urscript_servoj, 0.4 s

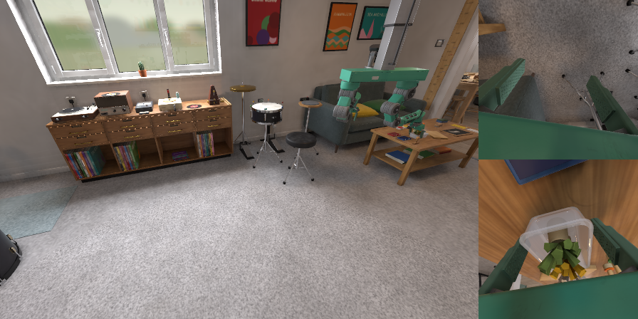R joints 67 -43 66 74 25 -91 33, 171 -655 29, 11 -34 -93, 96 29 0, 102. L joints -37 -35 83 64 58 -146 96, 329 -16 149, 0 0 -100, 0 100 0, 104. Torso joints 59. Base. Camera -1772 1131 899, 86 2 -51, 2 -100 -2
servoj([1.1654, -0.7428, 1.1458, 1.2867, 0.4328, -1.5828, 0.5787]) # right
rq_move(5) # right
servoj([-0.6531, -0.6153, 1.4414, 1.1238, 1.0193, -2.5446, 1.6725]) # left
rq_move(0) # left
set_torso([0.059])
set_base([0.000, 0.000, 0.0000])

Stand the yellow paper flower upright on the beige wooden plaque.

servoj([1.1653, -0.7404, 1.1757, 1.2831, 0.4598, -1.6468, 0.6034]) # right
set_base([0.000, 0.000, 0.0002])
